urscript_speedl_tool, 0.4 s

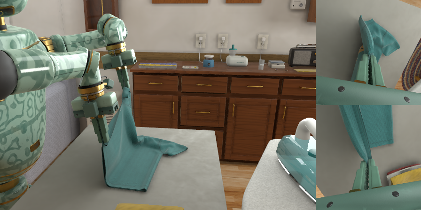R -150 333 718, 17 98 -2, 97 -18 -14, 4. L -117 257 999, 21 98 -2, 97 -21 -12, 3. Base. Camera 487, 0 31 95, 100 0 0

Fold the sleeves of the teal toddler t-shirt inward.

speedl(in_tool([0.000, -0.108, 0.078, 0.14, 0.00, 0.00]), a=5) # right
rq_move(251) # right
speedl(in_tool([-0.002, -0.110, 0.075, 0.17, 0.00, 0.00]), a=5) # left
rq_move(250) # left
set_base([0.000, 0.000, 0.000])
